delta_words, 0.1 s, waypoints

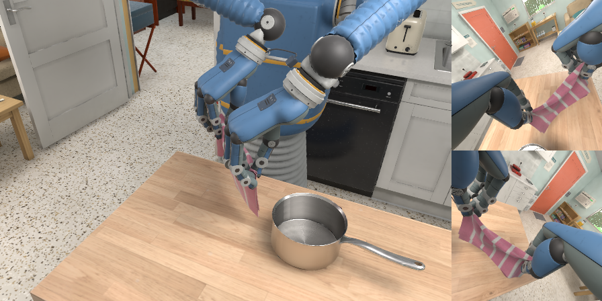R -10 568 937, -3 100 7, -90 0 -43, 0, tips 26 64 199, 36 85 201, 7 81 199, -22 81 194. L 62 543 717, 0 100 1, 99 0 14, 0, tips 26 -63 198, 36 -84 201, 8 -81 199, -22 -81 194. Camera 737, 0 57 82, 100 -1 0

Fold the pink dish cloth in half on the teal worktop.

R left 15 down 25 near 5 tipaway 6 cw 1 tipleft 3 open 1t504534486i499477491m501492496r500501500 L left 15 down 20 near 5 ccw 1t505466486i499522491m500507497r500499500
